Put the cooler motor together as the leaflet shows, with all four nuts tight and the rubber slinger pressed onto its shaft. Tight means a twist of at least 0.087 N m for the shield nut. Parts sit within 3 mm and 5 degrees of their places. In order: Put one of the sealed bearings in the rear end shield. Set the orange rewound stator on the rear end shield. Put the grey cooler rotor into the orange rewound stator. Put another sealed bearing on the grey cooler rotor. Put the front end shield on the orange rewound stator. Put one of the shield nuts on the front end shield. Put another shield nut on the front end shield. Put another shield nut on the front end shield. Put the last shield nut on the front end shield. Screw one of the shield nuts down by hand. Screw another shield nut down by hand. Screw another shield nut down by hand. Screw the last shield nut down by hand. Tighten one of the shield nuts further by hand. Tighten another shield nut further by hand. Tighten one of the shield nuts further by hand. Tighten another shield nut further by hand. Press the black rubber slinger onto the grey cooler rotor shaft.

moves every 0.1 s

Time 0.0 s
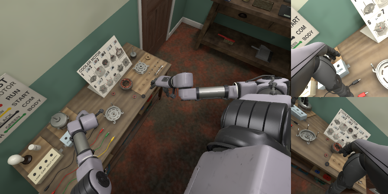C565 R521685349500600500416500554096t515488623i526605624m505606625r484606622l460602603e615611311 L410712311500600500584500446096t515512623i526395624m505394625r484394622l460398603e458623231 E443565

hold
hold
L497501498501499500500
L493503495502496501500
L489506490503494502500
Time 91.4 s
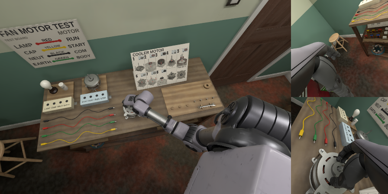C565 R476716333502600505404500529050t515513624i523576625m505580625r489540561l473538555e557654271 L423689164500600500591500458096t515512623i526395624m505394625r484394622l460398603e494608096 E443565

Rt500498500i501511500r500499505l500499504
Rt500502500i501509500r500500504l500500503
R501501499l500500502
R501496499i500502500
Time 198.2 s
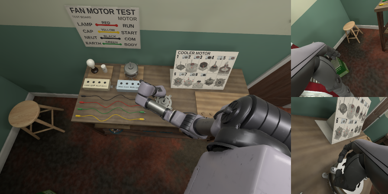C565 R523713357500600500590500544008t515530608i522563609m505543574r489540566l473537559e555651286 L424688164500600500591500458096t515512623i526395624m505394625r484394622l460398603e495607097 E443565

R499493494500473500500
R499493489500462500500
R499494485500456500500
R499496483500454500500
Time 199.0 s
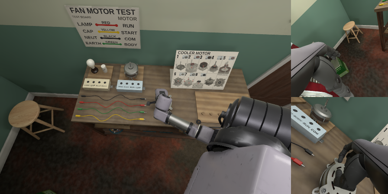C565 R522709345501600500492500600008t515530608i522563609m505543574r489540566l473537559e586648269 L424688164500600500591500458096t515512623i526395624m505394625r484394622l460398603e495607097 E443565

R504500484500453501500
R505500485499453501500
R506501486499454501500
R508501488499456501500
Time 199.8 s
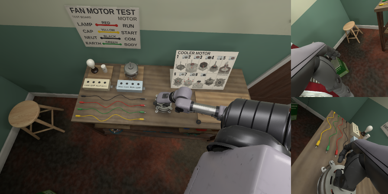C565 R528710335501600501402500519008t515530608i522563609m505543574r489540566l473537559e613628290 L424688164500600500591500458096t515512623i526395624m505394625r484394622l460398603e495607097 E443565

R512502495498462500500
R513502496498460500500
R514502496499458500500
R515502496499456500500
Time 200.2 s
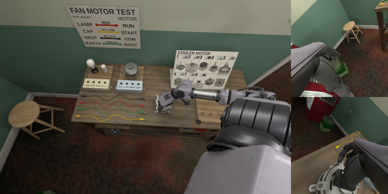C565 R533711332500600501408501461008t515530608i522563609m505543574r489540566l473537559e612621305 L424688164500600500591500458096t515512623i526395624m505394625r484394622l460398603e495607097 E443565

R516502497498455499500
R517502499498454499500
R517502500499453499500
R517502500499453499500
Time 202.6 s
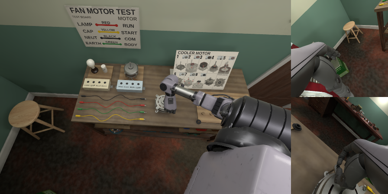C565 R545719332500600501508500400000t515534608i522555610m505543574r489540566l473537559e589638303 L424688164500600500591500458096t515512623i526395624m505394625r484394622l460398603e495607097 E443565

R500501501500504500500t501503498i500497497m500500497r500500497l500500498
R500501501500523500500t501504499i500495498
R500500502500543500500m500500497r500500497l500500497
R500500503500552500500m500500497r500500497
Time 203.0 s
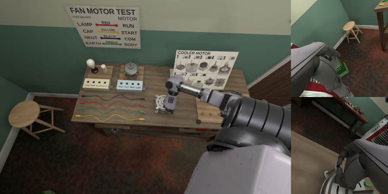C565 R545719332501600501468501405000t515535608i522555610m505544570r489540562l473537557e596633306 L424688164500600500591500458096t515512623i526395624m505394625r484394622l460398603e495607097 E443565

R500500502500554501500t501505498i500494497m500500497l500500498
R501500502500556501500m500500497r500501498l500501498
R501500502500556501500t501506497i500493496m500500497r500501498
R501501501500553501500
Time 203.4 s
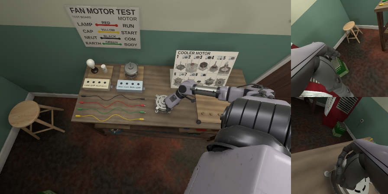C565 R545719333502600500410501457000t515535608i522555610m505544567r488541560l473538555e612620307 L424688164500600500591500458096t515512623i526395624m505394625r484394622l460398603e495607097 E443565

R502501501500550501500t501507497i499492495m500501498r500501497l500501498
R502501501501546501500
R502501500501541501500t501508497m500501498r500501498l500501498
R501500500501539501500
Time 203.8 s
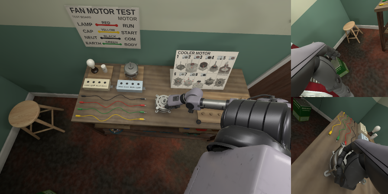C565 R545719334501600499402501520000t515535608i522555610m505545564r488542557l472539552e620619295 L424688164500600500591500458096t515512623i526395624m505394625r484394622l460398603e495607097 E443565

R501500499501538501500
R500500499501538500500t502508497m500500498r500500499l500501499
R500501499501538500500
R500501499501542500500
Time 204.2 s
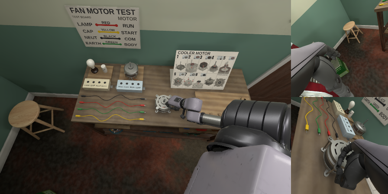C565 R546718334501600499428501569000t514535608i522555610m505545562r488543556l472540551e618626276 L424688164500600500591500458096t515512623i526395624m505394625r484394622l460398603e495607097 E443565

R500501498501545501500
R500501498501548501500
R500501498501551500500
R499501498501554500500
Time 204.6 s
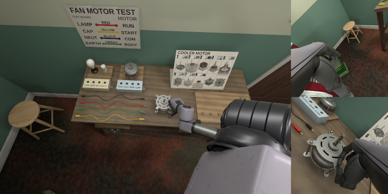C565 R547718333499600499491501600000t514535608i522554610m505545562r488542556l472540551e609635263 L424688164500600500591500458096t515512623i526395624m505394625r484394622l460398603e495607098 E443565

R499501498501555500500
R498501498500555499500
R498501498500556499500
R497501499500555500500
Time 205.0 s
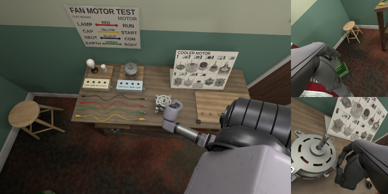C565 R547718332499600500566500575000t514535608i522554609m505545562r488542556l472540551e591645259 L424688164500600500591500458096t515512623i526395624m505394625r484394622l460398603e495607098 E443565

R497501499500555499500
R497501499499555499500
R496501500499554499500
R497500500500543499500t502504498i500496498
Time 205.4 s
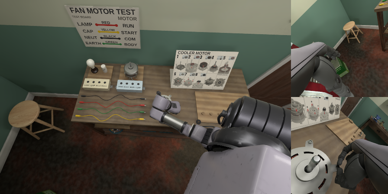C565 R547719331500600501600500507000t514535608i522555609m505545562r488542556l472540551e576650271 L424688164500600500591500458096t515512623i526395624m505394625r484394622l460398603e495607098 E443565

R497497501500522499500t500500501i500499500
R499497501499494500500t500499500i500501500
R500498502499465500500t500498500
R501500500500447500500t500497500i500503500m500500502r500499502l500499501
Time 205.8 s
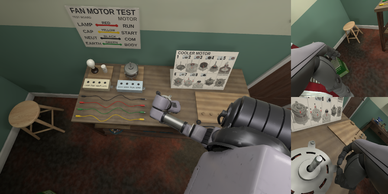C565 R546718332500600500596500528001t514534608i522555609m505545562r488542556l472540551e577650270 L424688164500600500591500458096t515512623i526395624m505394625r484394622l460398603e495607097 E443565

R501500500500441500500t501495500i501507500m500499506r500499505l500499504
R501500502501439500500t501497500m500498507r500499505l501498505
R500500502501440500500m500499507r500499506l500498506
R500500501501440501500m500500506r500499505
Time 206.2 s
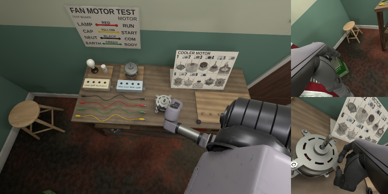C565 R547718333501600499540500592007t515531609i522562609m505543570r489541563l473538557e592645259 L424688164500600500591500458096t515512623i526395624m505394625r484394622l460398603e495607097 E443565

R500500501500441501500r500499504
R500499502500439501500l500500501
R499499501500440501500m500500501r500500501l500500501
R499499501500444502500m500500501r500500501
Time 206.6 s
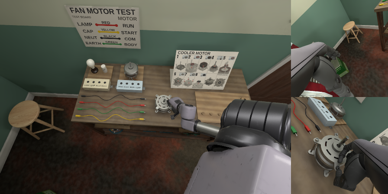C565 R546718333501600499464501593007t515531609i522562610m505543573r489540565l473538559e612633265 L424688164500600500591500458096t515512623i526395624m505394625r484394622l460398603e495607097 E443565

R499499501500453502500
R499499501500459501500
R498499500500461501500
R498499500499462501500
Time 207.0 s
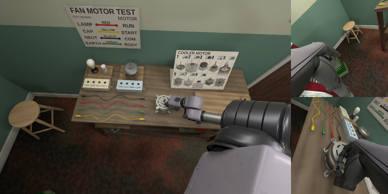C565 R546718333500600500412500547007t515531609i522562610m505543574r489540566l473538559e620625279 L424688164500600500591500458096t515512623i526395624m505394625r484394622l460398603e495607097 E443565

R499499501499462500500
R499500500499462500500
R498500499499460500500
R497499499499459500500
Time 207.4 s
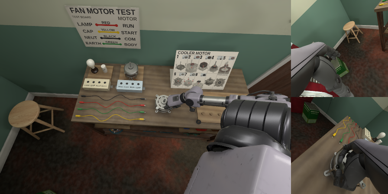C565 R546718333501600501400501501007t515531609i522562609m505543574r489540566l473538559e620617298 L424688164500600500591500458096t515512623i526395624m505394625r484394622l460398603e495607097 E443565

R497498499499455500500
R498499498499448500500
R498499498498443500500
R498499498498440500500
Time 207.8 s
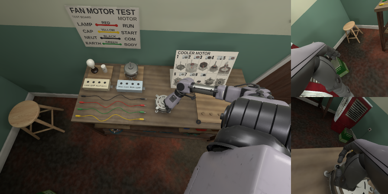C565 R545718333500600501433501426007t515531609i522562610m505543574r489540566l473538559e610622308 L424688164500600500591500458096t515512623i526395624m505394625r484394622l460398603e495607097 E443565

R499499498499440499500
R500499497499440499500
R500501497499440499500
R501503498500441498500
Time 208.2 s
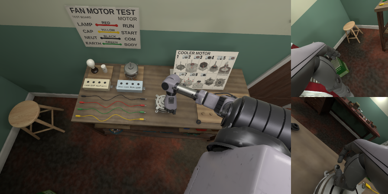C565 R545718332499600501515501401007t515531609i522562610m505543574r489540566l473538559e592637304 L424688164500600500591500458096t515512623i526395624m505394625r484394622l460398603e495607098 E443565

R500502498500452498500t501503500i500497500
R499501498499475498500t501505500i500495500
R500500500
Rt500503500i500495500
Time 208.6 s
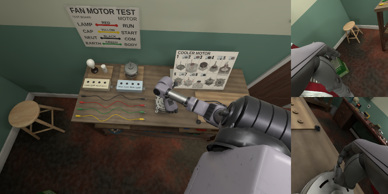C565 R545719332500600500546500411000t516535609i522558610m505543574r489540566l473538559e581644297 L424688164500600500591500458096t515512623i526395624m505394625r484394622l460398603e495607097 E443565

Rt500502500i500495500
Rt500503500i500495500
Rt500500499i500499499
Rt501503498i500496497m500500498r500500498l500500499
Rt501506496i500493495m500500497r500500497l500500497
